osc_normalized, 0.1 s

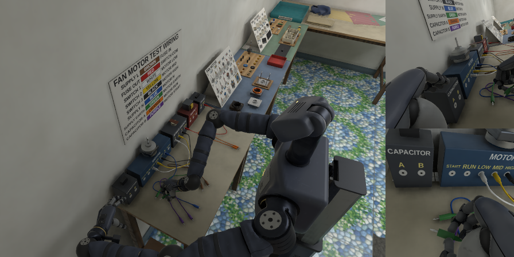R 540 53 38, 20 38 -90, 82 -57 -6, 1, tips 18 34 106, 18 57 108, 7 44 68, -10 42 60, -22 40 54. L 638 242 152, -16 -58 -80, -44 76 -47, 96, tips 15 12 123, 21 -106 124, 4 -106 125, -13 -107 122, -28 -104 102. Camera 188 613 1166, 25 -67 -70, -93 -37 1

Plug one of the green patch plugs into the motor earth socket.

[-0.016, -0.095, 0.051, 0.029, 0.019, -0.083, 1.00, 0.000, 0.006, 0.000, 0.005, -0.007, -0.003, 0.000, 0.000, 0.000, 0.000, 0.000, 0.000, 0.000, 0.000, 0.000, 0.000, 0.000, 0.000, 0.000, 0.000, 0.000, -1.00, 0.000, 0.000, 0.000, 0.000, 0.000, 0.000, 0.000, 0.000, 0.000, 0.000, 0.000, 0.000, 0.000, 0.000, 0.000]
